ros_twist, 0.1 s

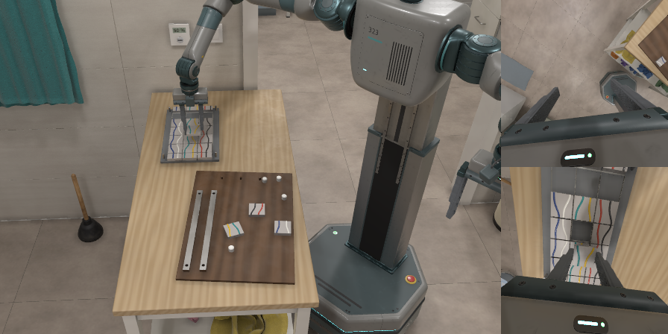R 355 -652 80, 0 0 -100, -71 71 0, 54. L 539 487 477, 0 0 -100, 0 -100 0, 128. Base. Camera 1397 626 1262, -56 -52 -65, -68 73 0

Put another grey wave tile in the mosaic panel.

right_twist: {linear: {x: -0.059, y: -0.093, z: -0.048}, angular: {x: -0.02, y: -0.02, z: 0.02}}
right_gripper: {position: 0.046}
left_twist: {linear: {x: 0.000, y: 0.000, z: 0.000}, angular: {x: 0.00, y: 0.00, z: 0.00}}
left_gripper: {position: 0.128}
cmd_vel: {linear: {x: 0.000, y: 0.000}, angular: {z: 0.00}}
